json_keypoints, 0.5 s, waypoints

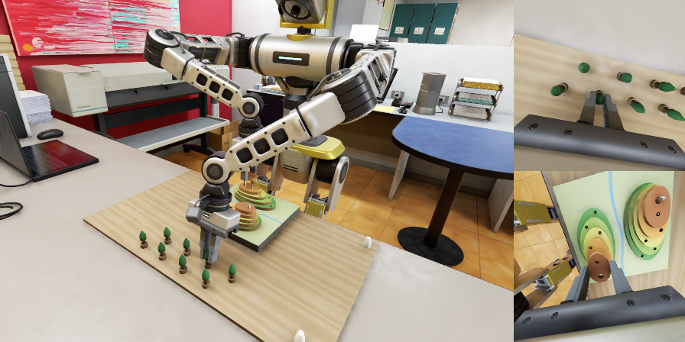R 254 -33 116, 0 0 -100, 100 0 0, 37. L 531 57 43, 20 0 -98, 0 -100 0, 15. Base. Camera 894 417 496, -76 -50 -43, -56 82 4
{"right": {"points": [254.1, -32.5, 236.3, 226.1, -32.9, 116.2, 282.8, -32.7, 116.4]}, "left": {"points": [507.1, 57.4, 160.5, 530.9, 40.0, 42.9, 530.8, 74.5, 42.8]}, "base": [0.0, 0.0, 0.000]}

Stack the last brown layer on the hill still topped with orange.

{"right": {"points": [255.0, -33.4, 230.3, 231.0, -34.0, 110.3, 278.8, -33.7, 110.3]}, "left": {"points": [507.0, 57.3, 160.8, 530.7, 43.5, 43.2, 530.6, 70.8, 43.1]}, "base": [0.1, 0.0, 0.000]}
